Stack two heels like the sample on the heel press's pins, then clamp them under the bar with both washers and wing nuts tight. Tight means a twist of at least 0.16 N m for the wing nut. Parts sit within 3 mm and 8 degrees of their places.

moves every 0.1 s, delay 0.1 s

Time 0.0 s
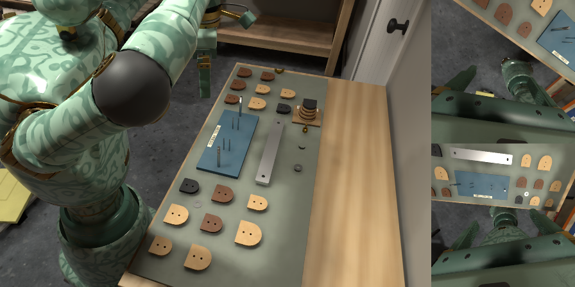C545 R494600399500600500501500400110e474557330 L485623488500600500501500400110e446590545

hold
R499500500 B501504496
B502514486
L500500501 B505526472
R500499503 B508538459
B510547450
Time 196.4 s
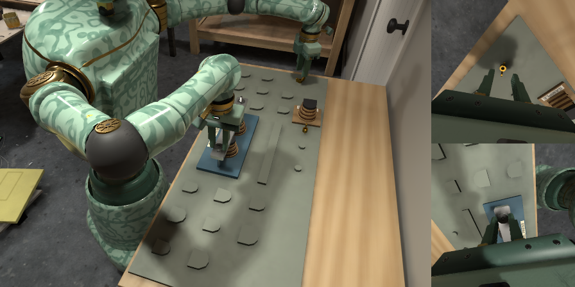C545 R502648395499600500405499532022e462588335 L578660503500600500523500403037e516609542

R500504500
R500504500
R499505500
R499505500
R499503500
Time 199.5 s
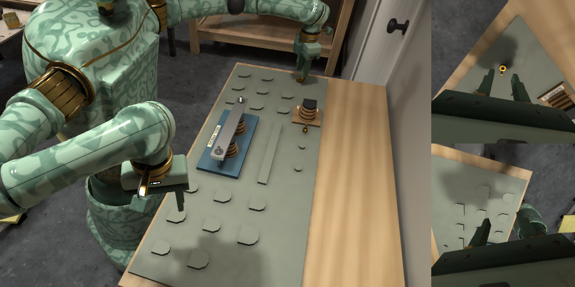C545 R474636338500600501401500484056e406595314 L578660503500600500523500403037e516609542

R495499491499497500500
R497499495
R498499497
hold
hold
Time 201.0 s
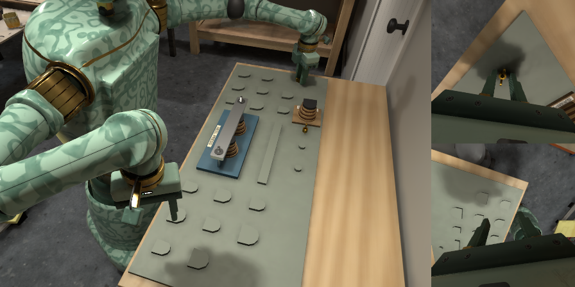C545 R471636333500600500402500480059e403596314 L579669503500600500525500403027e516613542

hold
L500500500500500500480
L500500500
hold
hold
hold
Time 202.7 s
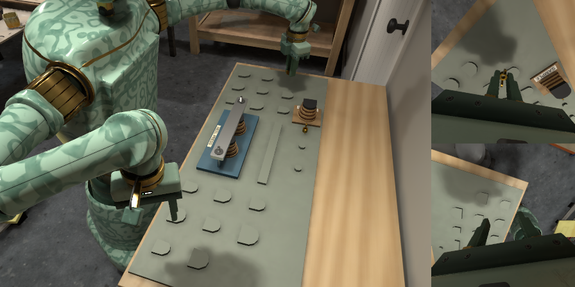C545 R471636333500600500402500480059e403596314 L563652490501600501536500407015e515604544

L463483467500492501500
L464485467500493501500
L463489467500493501500
L461492466499492501500
L461495465499492501500
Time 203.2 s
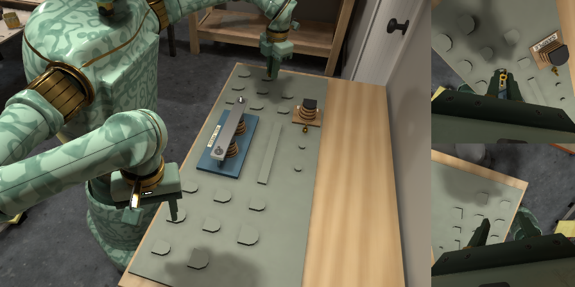C545 R471636333500600500402500480059e403596314 L544644473501600501549500413015e517596540

L462497464500493501500
L466499467500495501500
L469500472
L475500478e502486481
L481502484499500500500e500485485
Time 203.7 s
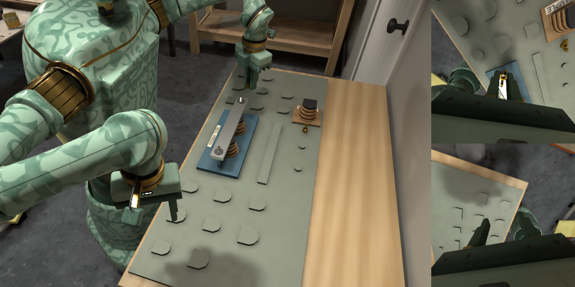C545 R471636333500600500402500480059e403596314 L525643455500600501558501418015e520589527

L488504490e499488490
L494505494e500495494
L498503497
hold
hold
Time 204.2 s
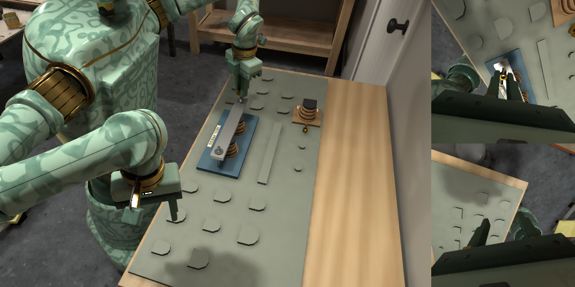C545 R471636333500600500402500480059e403597314 L519645450500600500558500418015e520584522

hold
L500501500
L500503500
L500503500
L500502500
L499502501
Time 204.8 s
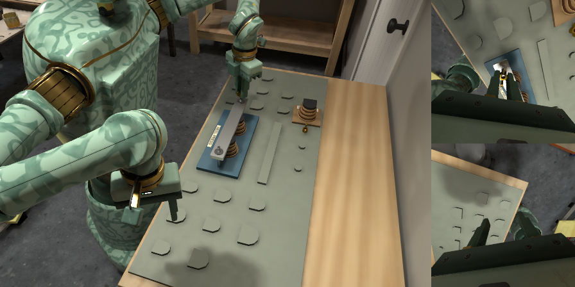C545 R471636333500600500402500480059e403596313 L519646450500600500558500418015e521585522

L499502501
hold
L500501500
hold
L499501501
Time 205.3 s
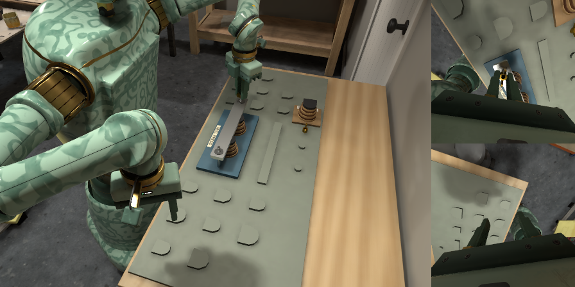C545 R471636333500600500402500480059e403596313 L519647450500600500558500418015e521585522

L499501501
L499501500
L500501500
L500501500
hold
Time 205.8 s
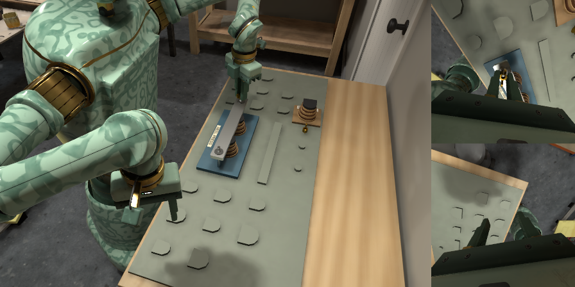C545 R471636333500600500402500480059e403596313 L519648450500600500558500418015e521586522

L499501500
hold
hold
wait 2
L500500501
hold
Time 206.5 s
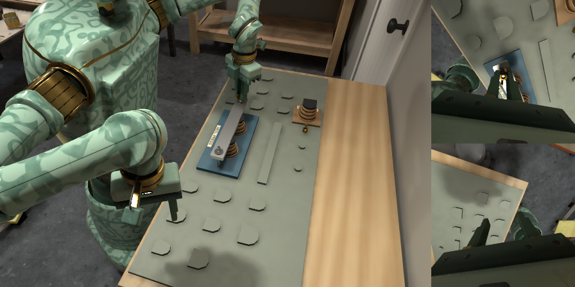C545 R471636333500600500402500480059e403596313 L519649450500600500558500418015e521586522

L500501501
L499501500
L499501500
hold
L500500500
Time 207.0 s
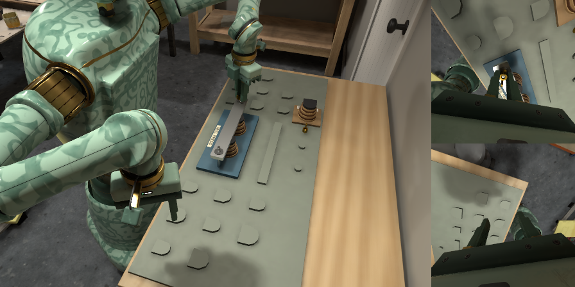C545 R471636333500600500402500480059e403596313 L519649450500600500558500418015e521587522

L500500500
L500501501
hold
L500500500
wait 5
L500500501500501500500
L500500501500510500500
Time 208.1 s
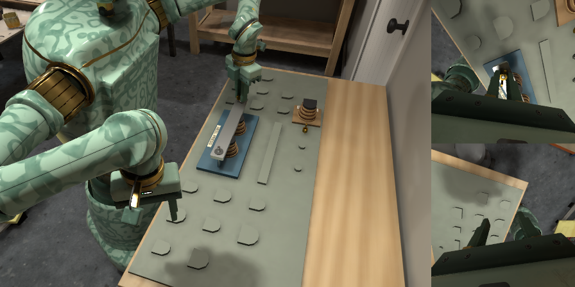C545 R471636333500600500402500480059e403596314 L519649450500600500558500418015e521587522

L500500501500521500500
L500501500500535500500
L500501500500546500500
L500501500500552500500
L500501500500553500500
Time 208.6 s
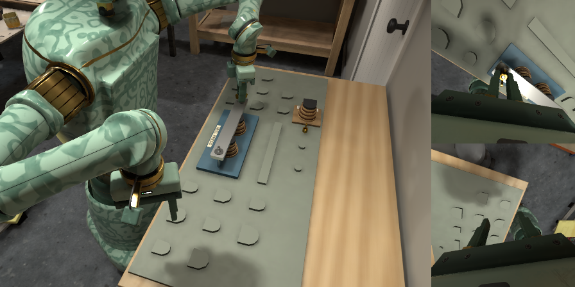C545 R471636333500600500402500480059e403596313 L519649449500600500503500400015e522591522

L500501500500553500500
L500500500500553500500
L500500500500553500500
L499501500499553500500
L499501500499553500500
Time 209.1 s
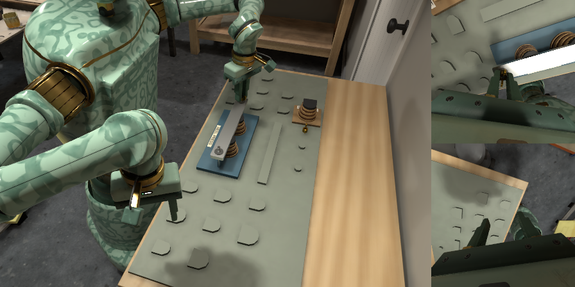C545 R471636333500600500402500480059e403596313 L519650449500600500419500442015e523599522

L499501500500554500500
L499500499500553500500
L499500499500553500500
L499501499499553500500
L499501499499553500500
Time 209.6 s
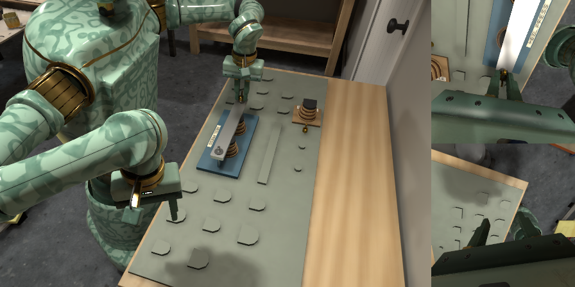C545 R471636333500600500402500480059e403596314 L519650450500600500406500535015e524608521

L499500500500553500500
L498500500500553500500
L498501500499554500500
L498501500499554500500
L498500500500553500500
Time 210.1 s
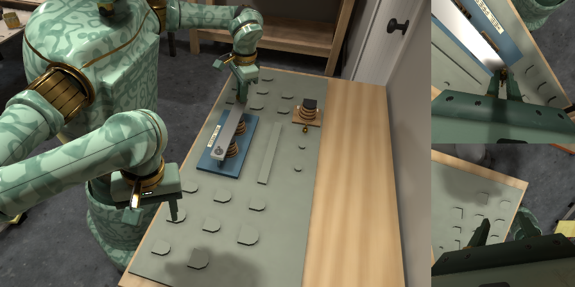C545 R471636333500600500402500480059e403596313 L519650450500600500478500597015e524616519

L498500500500553500500
L498501500500553501500
L498501500500553501500
L498500500500552500500
L498500501499553500500
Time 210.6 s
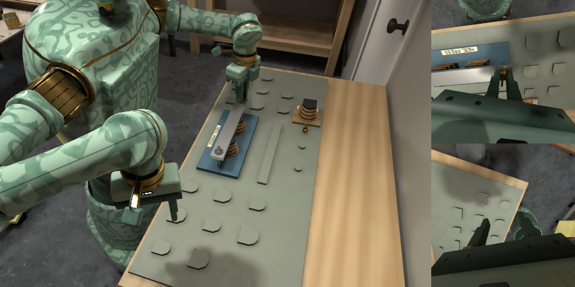C545 R471636333500600500402500480059e403596313 L519650450500600500569500573015e523623516

L498501501499553501500
L499501501500553500500
L499501501500553500500
L499500500500553500500
L499501500500553500500
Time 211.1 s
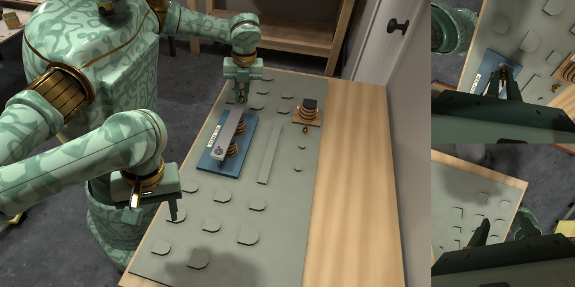C545 R471636333500600500402500480059e403596314 L519650450500600500599500483014e522628514

L499501500500551500500
L499501500500543500500
L499500500500532501500
L499500500500518500500
L499500500500506500500
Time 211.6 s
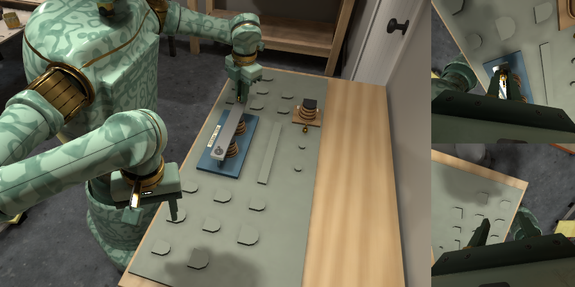C545 R471636333500600500402500480059e403596314 L520650450499600500560500420014e522628514

hold
hold
L499500500500500500533
hold
hold
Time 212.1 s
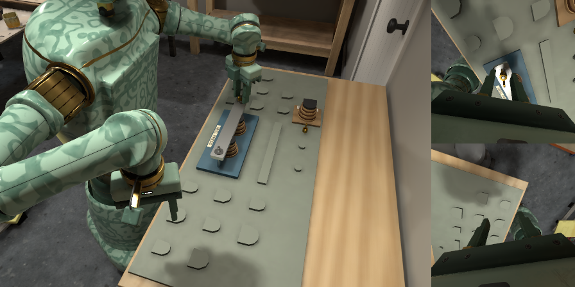C545 R471636333500600500402500480059e403596314 L519650450500600500558500418045e522628514

hold
L500500500500495500500
L500500500500485500500e502491504
L499499501500472500500e504481509
L499499501500459500500e505470513
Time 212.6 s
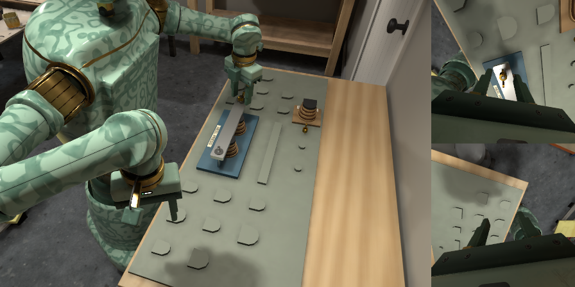C545 R471636333500600500402500480059e403596313 L519650450500600500570500428047e522627515

L500499501500452500500e504469512
L500499500500449500500
L500499500499448500500
L500499500499448500500
L499499500500449500500
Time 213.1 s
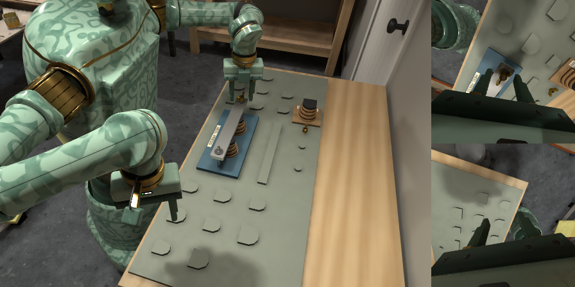C545 R471636333500600500402500480059e403596313 L519650450500600500599500511047e524613520

L499499500500449500500
L500499500500448500500
L500500501500448500500
L500500501500448500500
L499499500500449500500
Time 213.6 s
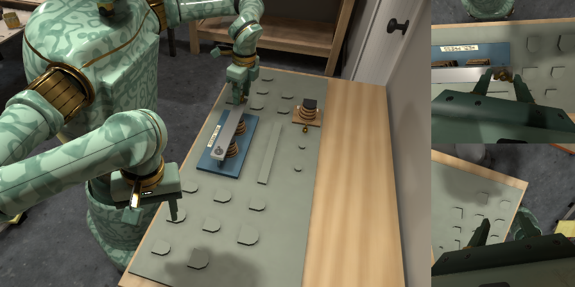C545 R471636333500600500402500480059e403596313 L519650450500600500548500588047e524602521

L499499500500449500500e498486501
L499499500500448500500e499490501
L500499500500448500500e499489501
L500500500500449500500
L500499500500454500500
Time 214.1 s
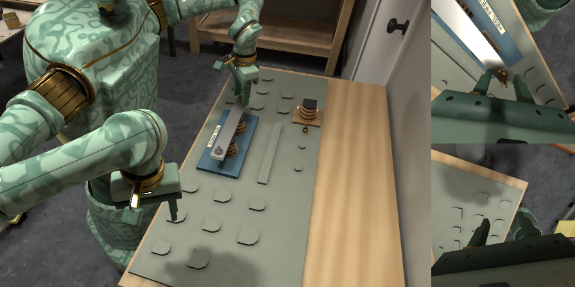C545 R471636333500600500402500480059e403597313 L518650450500600500455500589047e523595522

L498499501500463500500
L499499501500476500500
L499500500500489500500
L500500500
hold
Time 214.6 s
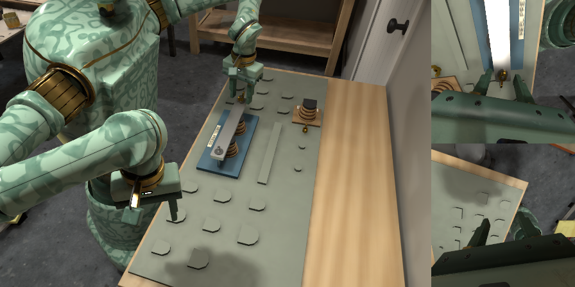C545 R471636333500600500402500480059e403597313 L518650449500600500419500558047e522589522

L500499500500500500462
hold
hold
hold
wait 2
L499500501500511500500
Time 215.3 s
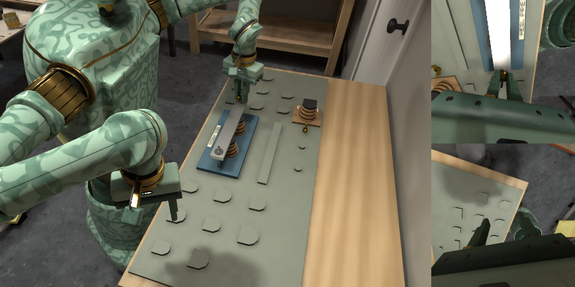C545 R471636333500600500402500480059e403597313 L518650449500600500419500558015e522589522

L500500501500524500500
L500500501500537500500
L500500501500546500500
L500500500500551500500
L500500500500552500500
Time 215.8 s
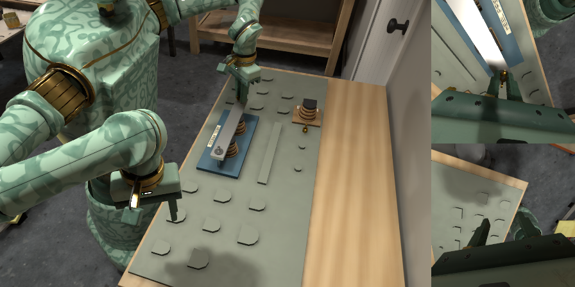C545 R471636333500600500402500480059e403597313 L518650450500600500457500590015e523594522

L499500500499552500500
L499500500499552500500
L499500500500551500500
L500500500500551500500
L500500500499552500500
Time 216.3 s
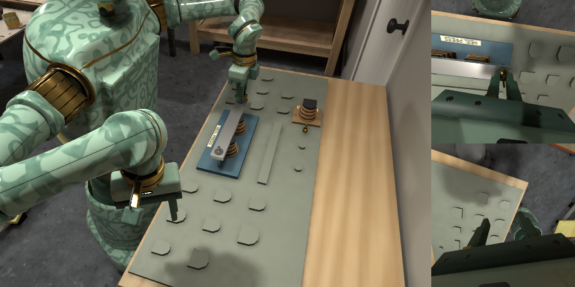C545 R471636333500600500402500480059e403597313 L518650450500600500549500587014e524603521

L500500500499552500500
L500500500499552500500e499521496
L500500500500552500500e499522495
L499499499500552500500
L499500499499552500500e499512496
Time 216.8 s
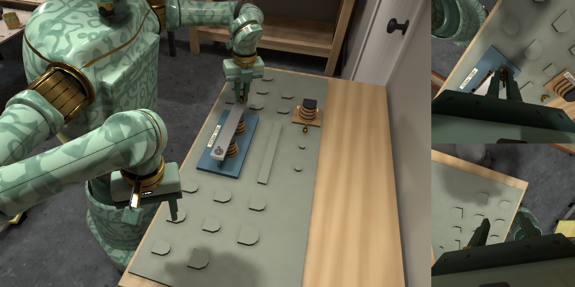C545 R471635333500600500402500480059e403596313 L519650450499600500598501518014e524613520

L499500499499552500500
L499500500499550500500
L499500500500541500500
L498500500500530500500
L498500499500516500500
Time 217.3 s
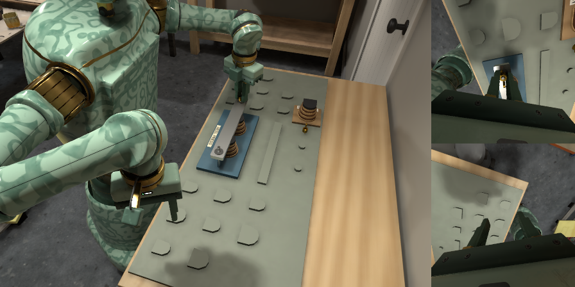C545 R471636333500600500402500480059e403596313 L520650450500600500569500427014e523620518

hold
hold
hold
L499499500500500500500
hold
hold
hold
L499499500500500500500
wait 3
L499499500500500500533
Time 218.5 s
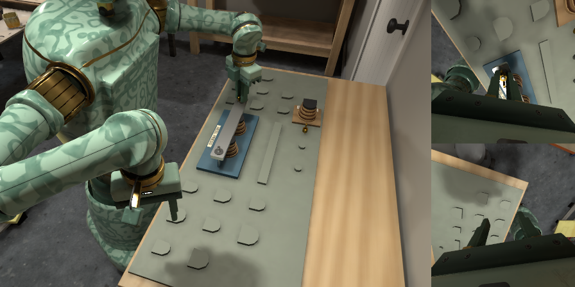C545 R471636333500600500402500480059e403596313 L520650450500600500557500418014e523621517

hold
hold
hold
L500500500500497500500
L499500500500487500500
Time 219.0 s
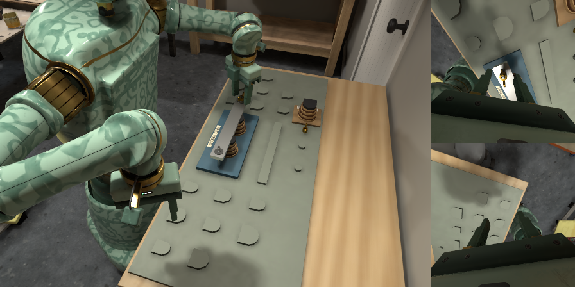C545 R471636333500600500402500480059e403596314 L520650450500600500557500418047e523621517

L499500500500476501500
L499500500500463500500
L499500500500453500500
L499499501499449500500
L500499501499448500500e500485506
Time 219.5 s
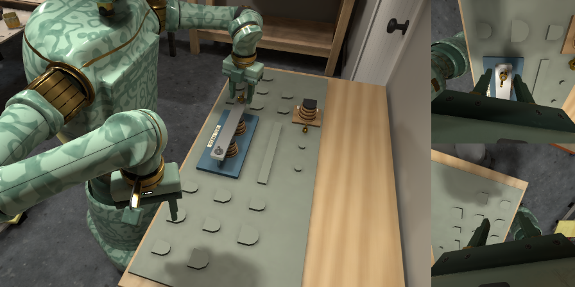C545 R471636333500600500402500480059e403596314 L519650450500600501591501458047e524615519

L500499500500448500500e500485504
L500499500500448500500
L500499501500448500500
L500500501500448500500
L499499500500448500500
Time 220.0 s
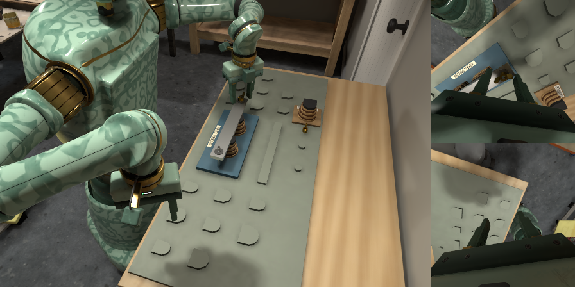C545 R471636333500600500402500480059e403596314 L519650450500600500586500551047e524606521

L500499500500448500500
L500499500500448500500
L500499500500448500500
L499499500500449500500
L499499500500449500500
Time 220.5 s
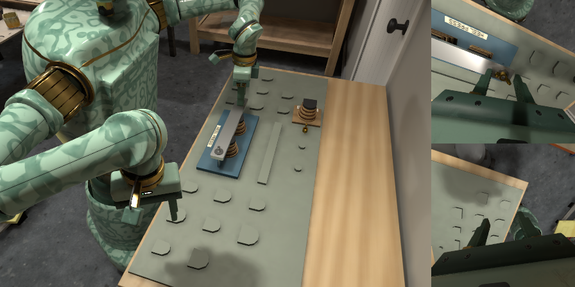C545 R471636333500600500402500480059e403596314 L519650450500600500506500600047e523596522

L499499500500448500500
L499499500500450500500
L499499501500460500500
L500500501500472500500
L500500500500485501500
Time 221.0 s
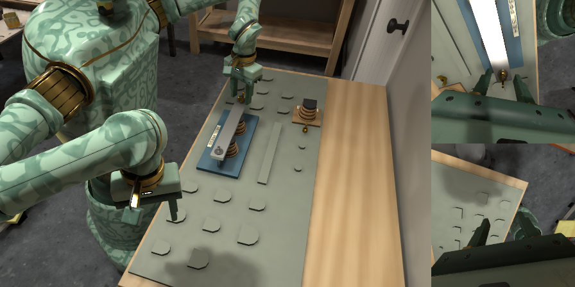C545 R471636333500600500402500480059e403596314 L518650449500600500426501567047e521587522

hold
L500499500500500500500
L499499501500501500461
hold
L500500500500500500500
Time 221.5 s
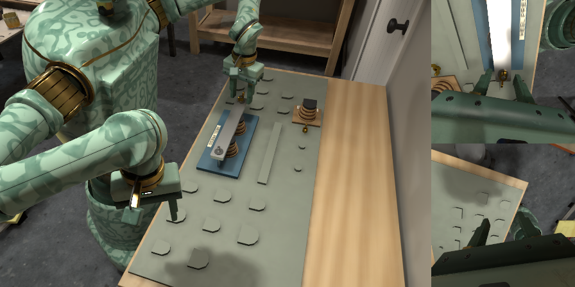C545 R471636333500600500402500480059e403596314 L518650449500600500418500557039e521586522

hold
hold
hold
L499500500500511500500
L499500500500523500500
L499500500500537500500
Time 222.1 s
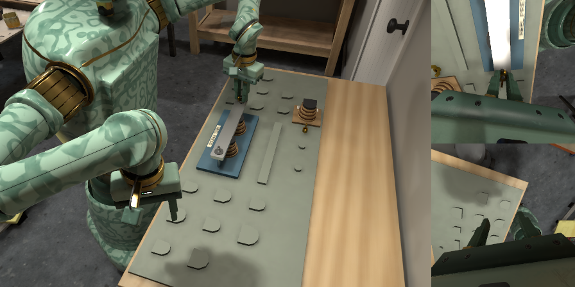C545 R471636333500600500402500480059e403596314 L518650449500600500421500562015e521586522

L499500500500547500500
L499500500499551500500
L499500500499552500500
L499500500500553500500
L499500500500552500500
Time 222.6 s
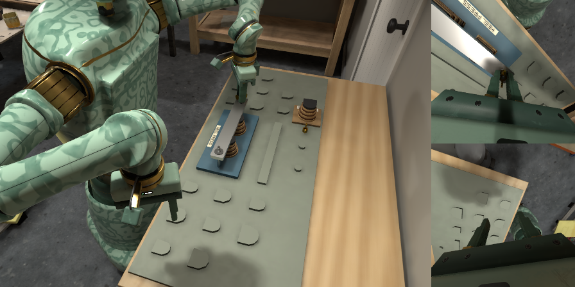C545 R471636333500600500402500480059e403596314 L518650450500600500492500600015e523594522

L499500500499552500500
L499500500499552500500
L499500500499552500500
L499500500500552500500
L499500500500552500500
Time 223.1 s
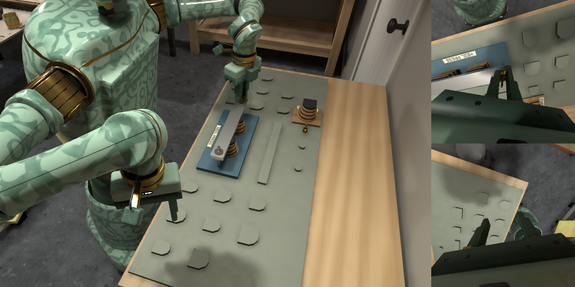C545 R471636333500600500402500480059e403596314 L519650450500600500578500563015e524604522

L499500499500552500500e501523496
L499500499499553500500
L499500499499553501500
L499500500500552500500
L499500500500550500500
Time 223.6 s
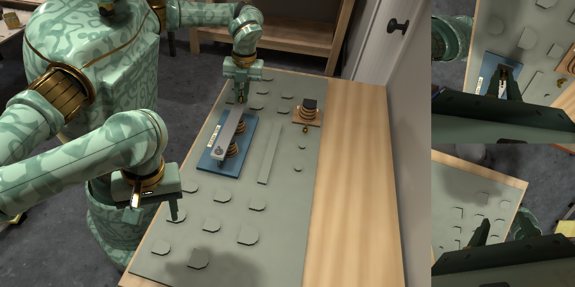C545 R471636333500600500402500480059e403597314 L519650450500600500596500471015e524614519

L499500500500541500500
L499500500500530500500
L499500500500516500500
hold
hold
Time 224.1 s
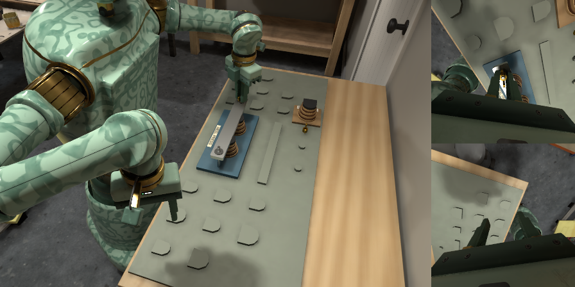C545 R471636333500600500402500480059e403597313 L520650450500600500558500419014e523620517

L499500500500500501533
hold
hold
hold
hold
